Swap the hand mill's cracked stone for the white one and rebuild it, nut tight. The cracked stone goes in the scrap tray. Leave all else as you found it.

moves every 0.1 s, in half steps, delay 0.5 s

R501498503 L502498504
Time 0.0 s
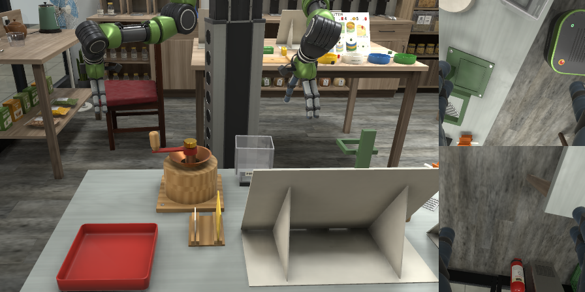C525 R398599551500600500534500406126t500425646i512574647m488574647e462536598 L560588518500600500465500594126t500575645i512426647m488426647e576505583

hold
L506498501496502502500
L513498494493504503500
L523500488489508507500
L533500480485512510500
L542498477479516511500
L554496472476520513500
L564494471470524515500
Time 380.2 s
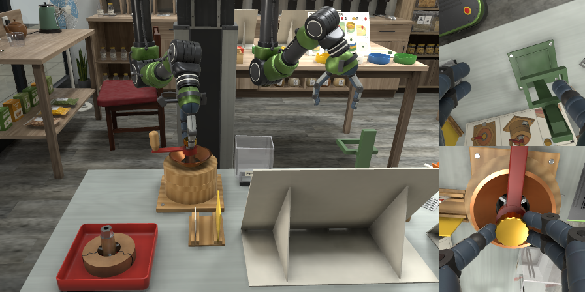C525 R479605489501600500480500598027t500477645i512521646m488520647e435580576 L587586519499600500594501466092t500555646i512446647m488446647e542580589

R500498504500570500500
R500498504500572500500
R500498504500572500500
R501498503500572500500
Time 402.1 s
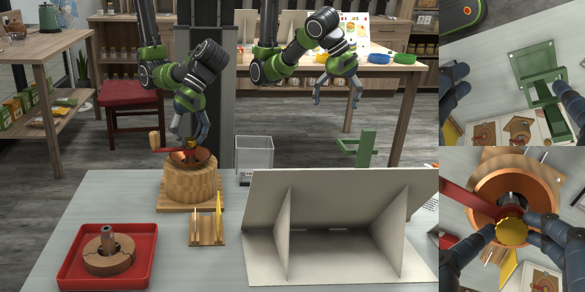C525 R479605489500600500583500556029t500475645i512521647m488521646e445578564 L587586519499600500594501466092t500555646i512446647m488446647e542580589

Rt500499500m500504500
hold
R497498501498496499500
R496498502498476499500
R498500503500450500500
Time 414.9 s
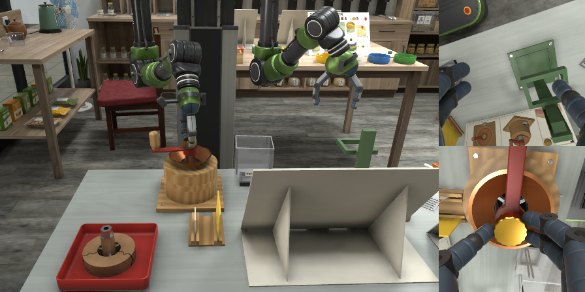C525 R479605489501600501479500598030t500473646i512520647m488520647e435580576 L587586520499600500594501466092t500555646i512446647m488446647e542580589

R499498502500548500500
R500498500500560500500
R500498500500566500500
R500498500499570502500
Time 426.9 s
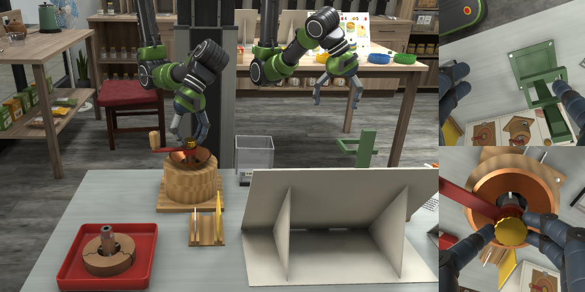C525 R479605489501600500582500557028t500475645i512520646m488519647e444578565 L587586519499600500594501466092t500555646i512446647m488446647e542580589

Rm500505500
Rm500501500
R501498503500496500500
R501498503500476500500
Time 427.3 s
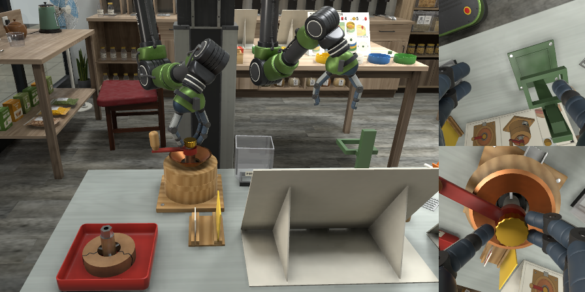C525 R479605489500600500582500557036t500471645i512524647m488524647e444578565 L587586520499600500594501466092t500555646i512446647m488446647e542580589

R501498503500452500500
R499500502501420498500
R497500501500394500500
R497500501498378499500
R499498502498376499500
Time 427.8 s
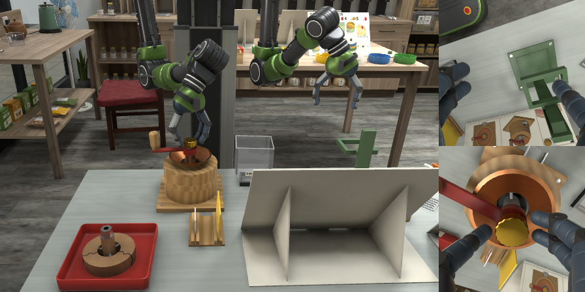C525 R479605489500600500582500557043t500469645i512529647m488530646e444578565 L587586520499600500594501466092t500555646i512446647m488446647e542580589

R499498502497390498500
R497498501497414498500
R497498501497446498500
hold
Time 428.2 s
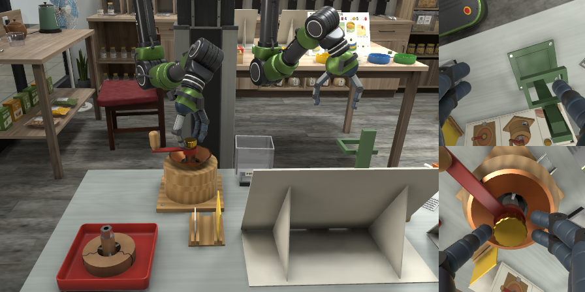C525 R479605489500600501553499585043t500469645i512529647m488529646e441579569 L587586520499600500594501466092t500555646i512446647m488446647e542580589

hold
hold
hold
Rt500503500i500496500m500496500
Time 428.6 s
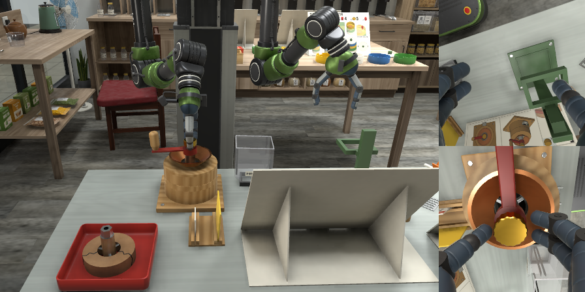C525 R479605489500600501490499600043t500469645i512529647m488529646e436580576 L587586520499600500594501466092t500555646i512446647m488446647e542580589

Rt500504500i500495500
Ri500495500m500495500
Rt500504500i500495500m500496500
Rt500504500i500495500m500496500
Rt500499500i500495500m500496500
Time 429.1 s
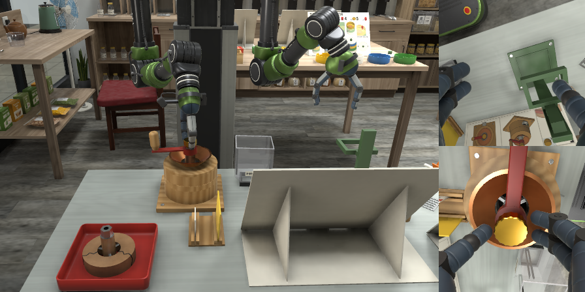C525 R479605489501600500479500598043t500469645i512529647m488529646e435580577 L587586519499600500594501466092t500555646i512446647m488446647e542580589

Ri500495500m500496500
Rt500498500i500500499m500496500
R499500502500502500500m500495500
R500500500500512500500t500503500i500497499m500498500
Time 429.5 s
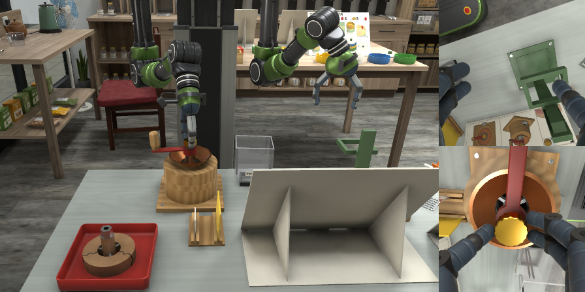C525 R479605489501600500479500598033t500473645i512523647m488524646e435580577 L587586519499600500594501466092t500555646i512446647m488446647e542580589

R500500500500524500500t500509498i500492498m500495498
R499500502500540500500
R499498502500554500500t500506499i500494499
R499498502500564500500t500507498i500493498m500494498
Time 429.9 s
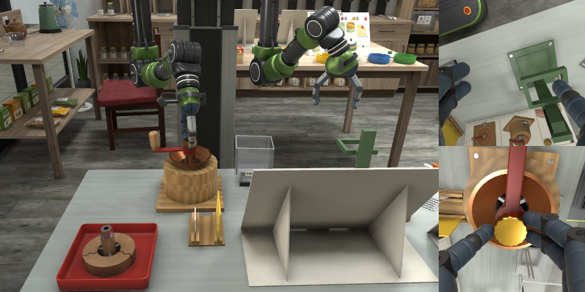C525 R479605489501600500479500598032t500472645i512521647m488521647e435580577 L587586520499600500594501466092t500555646i512446647m488446647e542580589

R500498500500568500500t500508498i500492498m500493498
R500498500500570500500
R502498501500570500500t500509498i500491498m500492498
R500498500500570500500t500510497
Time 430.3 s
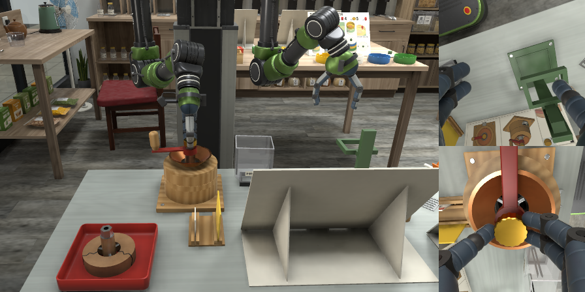C525 R479605489501600500495500600028t500474645i512519646m488520646e435580576 L587586520499600500594501466092t500555646i512446647m488446647e542580589

R500498500500570500500t500511497i500489497m500491497
R499498502500566500500t500513496i500488496m500490497
R499498502501558503500m500489497
R499498502502548501500i500488496
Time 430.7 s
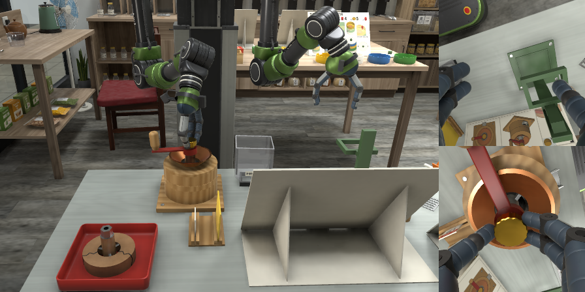C525 R479605489501600500534499594028t500475645i512519646m488519646e438579573 L587586520499600500594501466092t500555646i512446647m488446647e542580589

R499498502502538501500t500511497i500489497m500492497
R499498502500524500500t500509497i500491497
Rt500507498i500493498m500495498
Rt500502499i500498499m500498499
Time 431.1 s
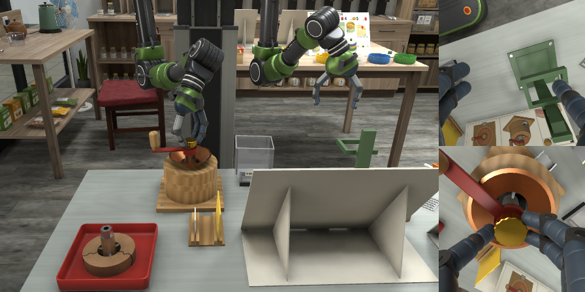C525 R479605489501600500568499573027t500475645i512519646m488519646e442579568 L587586519499600500594501466092t500555646i512446647m488446647e542580589

Rt500499500i500501500m500501500
Rt500498500i500502500m500502500
Rt500497500i500503500m500503500
Rt500496500i500504500m500504500
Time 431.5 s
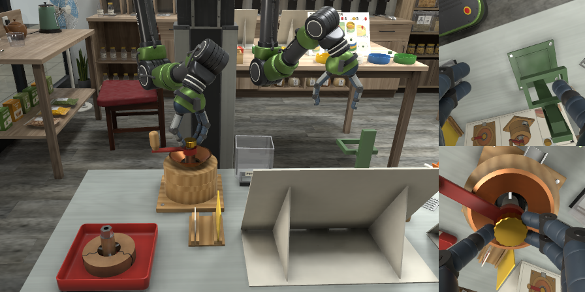C525 R479605489501600500582499558027t500475645i512519646m488519646e444578565 L587586519499600500594501466092t500555646i512446647m488446647e542580589

Rt500495500i500509500m500508500
Rt500498500i500507500
Rt500501501
hold
R498500503500498500500
R498500503500478500500
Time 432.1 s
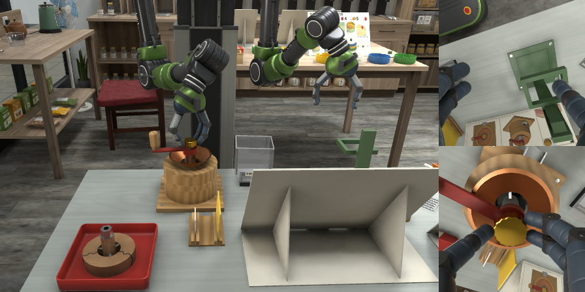C525 R479605489501600500582499557036t500470645i512523647m488523646e445578564 L587586520499600500594501466092t500555646i512446647m488446647e542580589

R499500502500452500500
R499498502500418500500
R499498502498394499500
R496498502498378499500
R497498501497376498500t500499500
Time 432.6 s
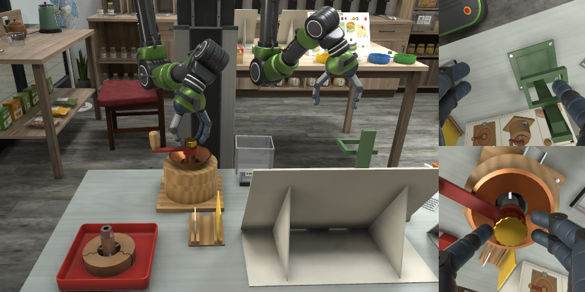C525 R479605489501600500582499557042t500470646i512529647m488529646e445578565 L587586520499600500594501466092t500555646i512446647m488446647e542580589

R497498501497390498500
R498498499497414498500
R498498499498446499500
hold
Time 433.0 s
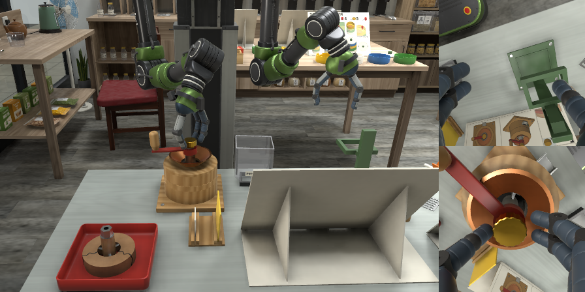C525 R479605489500600501553499585042t500470646i512529647m488529646e441579569 L587586519499600500594501466092t500555646i512446647m488446647e542580589

hold
hold
hold
Rt500505500i500496500m500496500
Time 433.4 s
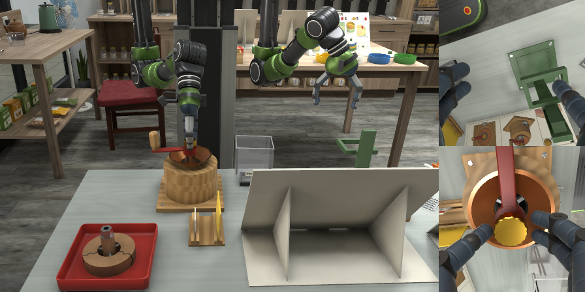C525 R479605489500600501490499600042t500470646i512529647m488529646e436580576 L587586520499600500594501466092t500555646i512446647m488446647e542580589

Rt500506500i500495500m500495500
Ri500495500
Rt500506500i500495500m500495500
Rt500501500i500495500m500495500
Ri500495500
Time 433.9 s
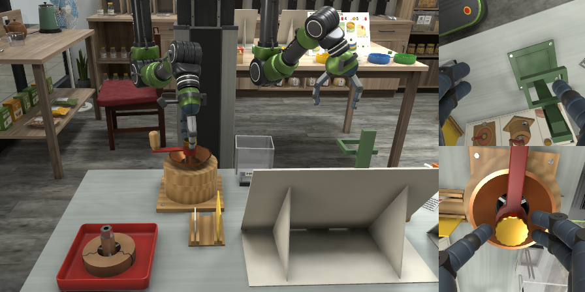C525 R479605489500600501479500598042t500469646i512529647m488529646e435580576 L587586519499600500594501466092t500555646i512446647m488446647e542580589

Ri500499500m500499500
Rt500508498i500496499m500497499
Rt500515496i500493498m500493498
Rt500519493i500489496m500490496
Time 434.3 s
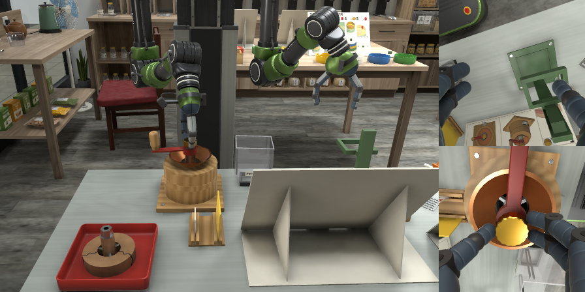C525 R479605489500600500479500598032t500474646i512524647m488524646e435580576 L587586519499600500594501466092t500555646i512446647m488446647e542580589

R500500504500502500500t500517494m500490497
R500500504500512500500t500517494i500488496m500489497
R500498504500524500500
R500498504500540500500
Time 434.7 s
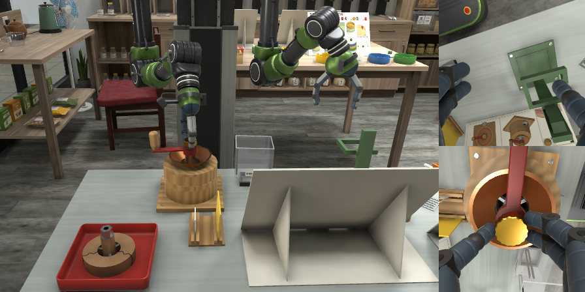C525 R479605489500600500479500598030t500475646i512522647m488522646e435580576 L587586520499600500594501466092t500555646i512446647m488446647e542580589

R500500504500554500500
R500498504500564500500
R500498504500568500500
R500498504500570500500
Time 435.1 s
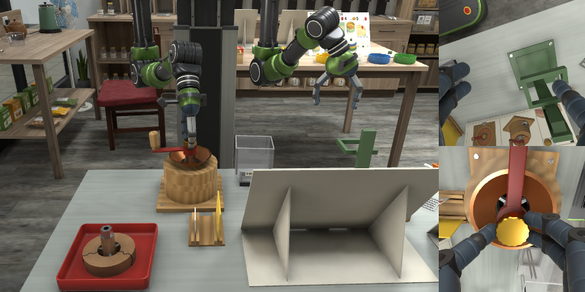C525 R479605489500600501483500599027t500477645i512521646m488521646e435580576 L587586519499600500594501466092t500555646i512446647m488446647e542580589

R500498504500572500500
R501498503500572500500
R500498504499572502500
R500498504499566502500
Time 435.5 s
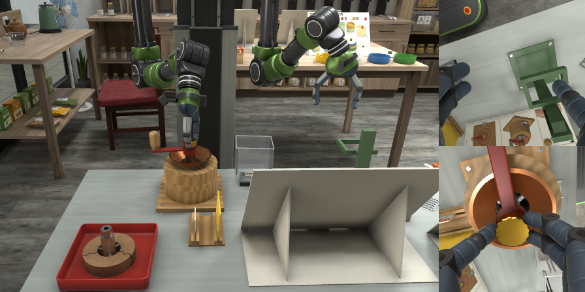C525 R479605489501600501513499599027t500477645i512521646m488521646e436580574 L587586519499600500594501466092t500555646i512446647m488446647e542580589

R501498503500560500500
R501498503500550500500
R501498503502540501500
R501498503502526501500
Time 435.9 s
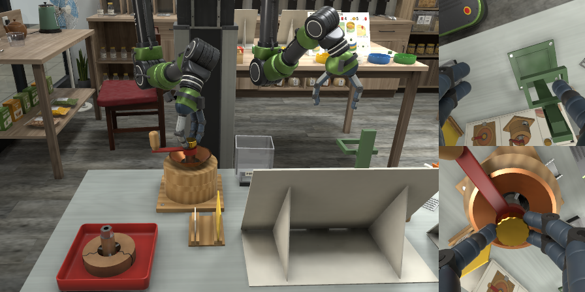C525 R479605489501600500552499585027t500477645i512521646m488521646e440579570 L587586519499600500594501466092t500555646i512446647m488446647e542580589

Rt500512496i500491497m500492497
Rt500504499i500497499m500497499
Rt500499500i500501500m500501500
Rt500498500i500502500m500502500
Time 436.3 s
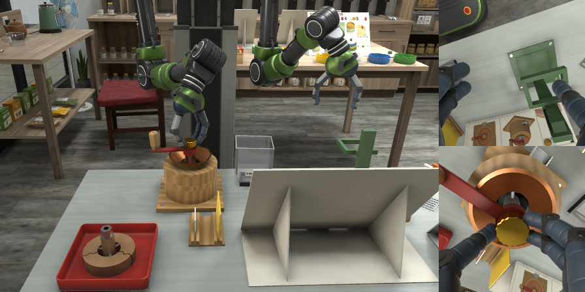C525 R479605489501600500577499563027t500477645i512521646m488521646e443578566 L587586519499600500594501466092t500555646i512446647m488446647e542580589

Rt500497500i500504500m500504500
Rt500497500i500505500m500505500
Rt500495500i500506500m500506500
Rt500497500
hold
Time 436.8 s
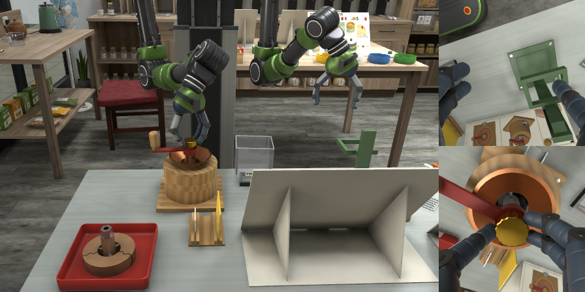C525 R479605489500600500582499557030t500475646i512522646m488522646e445578564 L587586520499600500594501466092t500555646i512446647m488446647e542580589

hold
R497500501498496499500
R498500503498478499500
R498500503500452500500
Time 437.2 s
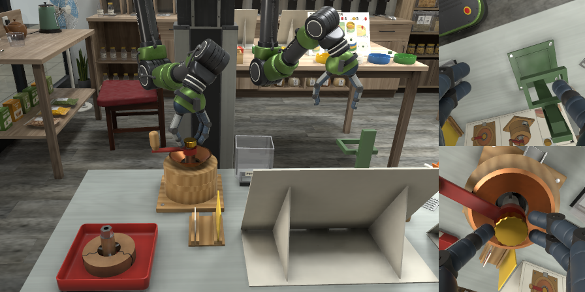C525 R479605489500600500582499557040t500471646i512527647m488527646e445578564 L587586520499600500594501466092t500555646i512446647m488446647e542580589

R498498503500418500500
R499498502500394500500
R496498502498378499500
R497498501497376498500
R499498502497390498500
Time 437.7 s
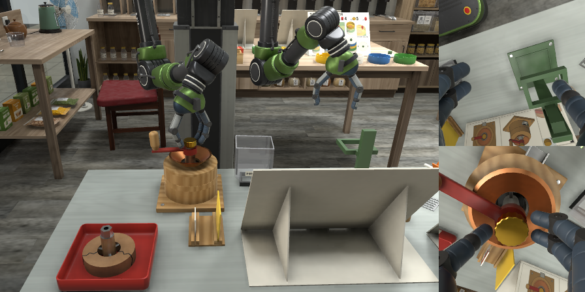C525 R479605489501600500578499562042t500470646i512529646m488529646e444578565 L587586519499600500594501466092t500555646i512446647m488446647e542580589

R500498500497414498500
R500498500497446498500
R500498500498474499500
R499500502
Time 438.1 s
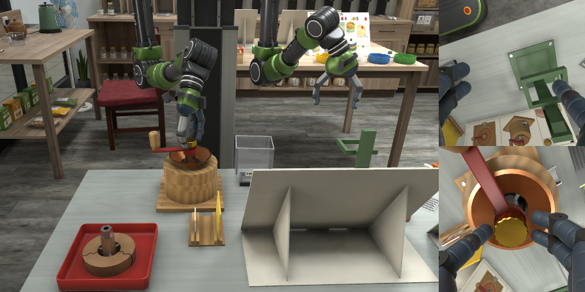C525 R479605489500600502528498596042t500470646i512529646m488529646e439579571 L587586520499600500594501466092t500555646i512446647m488446647e542580589

hold
hold
hold
R499498502t500505500i500496500m500496500
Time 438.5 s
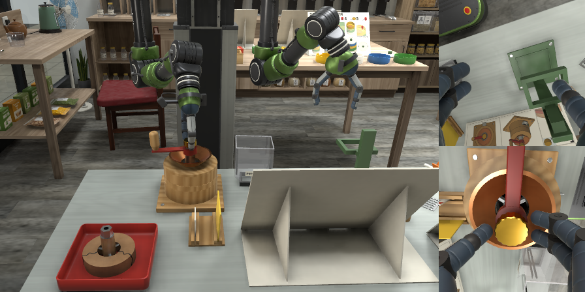C525 R479605489500600500481500598042t500470646i512529646m488529646e435580576 L587586520499600500594501466092t500555646i512446647m488446647e542580589

Ri500495500
Rt500505500m500496500
Rt500505500i500495500m500496500
Rt500501500i500495500m500496500
Ri500495500m500496500
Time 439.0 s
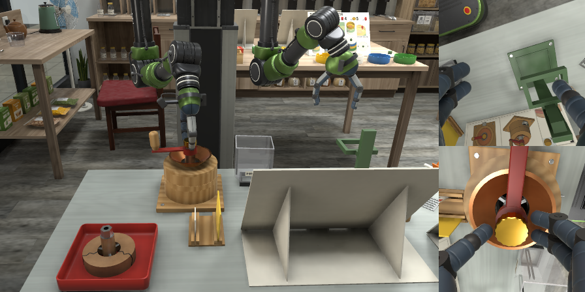C525 R479605489500600500479500598042t500470646i512529646m488529646e435580576 L587586520499600500594501466092t500555646i512446647m488446647e542580589

R499500502500502500500i500501500m500496500
R499498502500512500500t500502499i500499499m500501500
R499498502500524500500t500508498i500495499m500497499
R499498502500540500500t500513496i500491498m500493498
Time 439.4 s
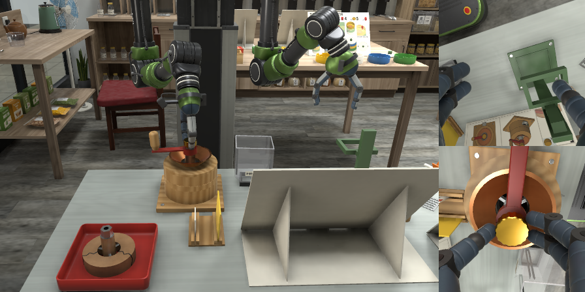C525 R479605489501600500479500598032t500475646i512523647m488524646e435580576 L587586519499600500594501466092t500555646i512446647m488446647e542580589

R499500502500554500500m500492498
R499500502500564500500i500492498m500492498
R501500503500568500500t500511497i500491498
R501498503500570500500t500512497m500492498
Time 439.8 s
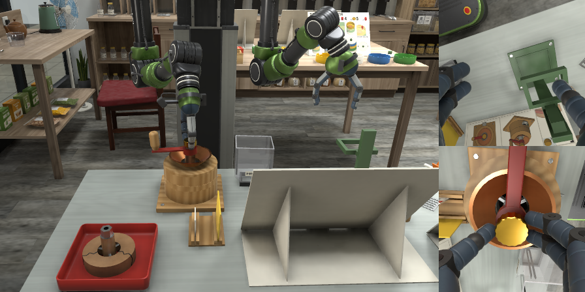C525 R479605489500600500483500599031t500474646i512522646m488522647e435580576 L587586520499600500594501466092t500555646i512446647m488446647e542580589

R500498504500570500500t500513496i500491497
R498498503499570502500t500514495i500490496m500491497
R498498503499570502500t500516495i500489496m500490497
R500498504502566501500
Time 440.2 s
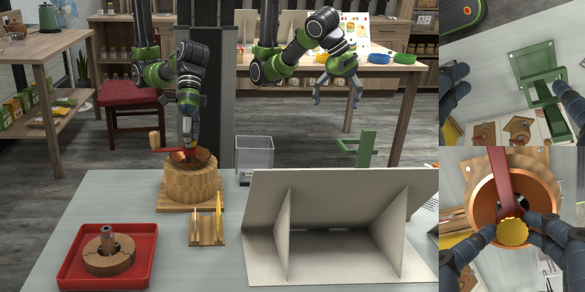C525 R479605489501600501514499599028t500476645i512521646m488521646e436580574 L587586519499600500594501466092t500555646i512446647m488446647e542580589

R501498503500558500500
R499498502500548500500
R498498503500538500500
R498498503502524501500
